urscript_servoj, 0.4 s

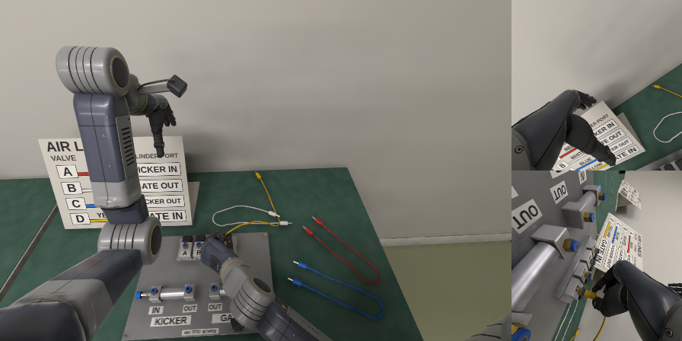R joints -18 -6 -34 101 -36 -39 -30, 405 73 80, 80 -18 -57, 23 97 1, 0, tips 6 35 124, 16 57 127, 6 43 73, -10 41 65, -21 40 59. L joints 3 57 -4 95 4 -115 3, 559 194 344, 0 0 -100, -100 0 0, 96, tips 15 12 123, 21 -106 124, 4 -106 125, -13 -107 122, -28 -104 102. Torso joints 685. Base. Camera 110 -3 696, 68 -3 -74, -5 -100 0
servoj([-0.3217, -0.1031, -0.5934, 1.7604, -0.6223, -0.6849, -0.5280]) # right
rq_move(255) # right
set_thumb([0.006, 0.035, 0.124]) # right
set_index([0.016, 0.057, 0.127]) # right
set_middle([0.006, 0.043, 0.073]) # right
set_ring([-0.010, 0.041, 0.065]) # right
set_little([-0.021, 0.040, 0.059]) # right
servoj([0.0543, 1.0034, -0.0774, 1.6508, 0.0655, -2.0063, 0.0565]) # left
rq_move(0) # left
set_thumb([0.015, 0.012, 0.123]) # left
set_index([0.021, -0.106, 0.124]) # left
set_middle([0.004, -0.106, 0.125]) # left
set_ring([-0.013, -0.107, 0.122]) # left
set_little([-0.028, -0.104, 0.102]) # left
set_torso([0.685])
set_base([0.000, 0.000, 0.0000])

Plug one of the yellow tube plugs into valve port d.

servoj([-0.3214, -0.1015, -0.5911, 1.7569, -0.6161, -0.6822, -0.5309]) # right
set_thumb([0.015, 0.038, 0.124]) # right
set_index([0.016, 0.053, 0.125]) # right
set_middle([0.006, 0.043, 0.072]) # right
set_little([-0.021, 0.040, 0.058]) # right
servoj([0.0545, 1.0049, -0.0771, 1.6512, 0.0658, -2.0081, 0.0564]) # left
set_base([0.000, 0.000, -0.0005])
